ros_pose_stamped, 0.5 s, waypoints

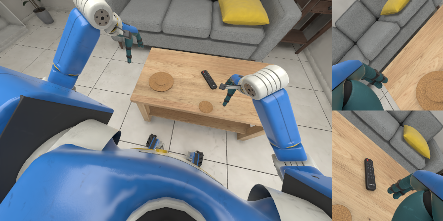R 490 -139 191, 0 0 -100, 100 0 0, 96, tips 15 -12 123, 21 106 124, 4 106 125. L 501 316 281, 0 0 -100, -100 0 0, 96, tips 15 12 123, 21 -106 124, 4 -106 125. Camera 111 22 619, 42 15 -90, 34 -94 0
right_pose: {position: {x: 0.4900, y: -0.1387, z: 0.1915}, orientation: {x: 0.707, y: 0.707, z: -0.001, w: 0.000}}
right_gripper: {position: 0.0960}
right_thumb: {thumb_x: 0.0150, thumb_y: -0.0119, thumb_z: 0.1231}
right_index: {index_x: 0.0212, index_y: 0.1056, index_z: 0.1243}
right_middle: {middle_x: 0.0040, middle_y: 0.1059, middle_z: 0.1253}
left_pose: {position: {x: 0.5014, y: 0.3162, z: 0.2814}, orientation: {x: 0.707, y: -0.707, z: 0.000, w: 0.001}}
left_gripper: {position: 0.0960}
left_thumb: {thumb_x: 0.0151, thumb_y: 0.0120, thumb_z: 0.1231}
left_index: {index_x: 0.0212, index_y: -0.1056, index_z: 0.1242}
left_middle: {middle_x: 0.0041, middle_y: -0.1062, middle_z: 0.1253}

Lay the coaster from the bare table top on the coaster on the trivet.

right_pose: {position: {x: 0.4898, y: -0.1385, z: 0.1914}, orientation: {x: 0.707, y: 0.707, z: -0.001, w: 0.000}}
right_gripper: {position: 0.0718}
right_index: {index_x: 0.0159, index_y: 0.1056, index_z: 0.1242}
right_middle: {middle_x: 0.0063, middle_y: 0.0438, middle_z: 0.0785}
left_pose: {position: {x: 0.5015, y: 0.3163, z: 0.2815}, orientation: {x: 0.707, y: -0.707, z: 0.000, w: 0.001}}
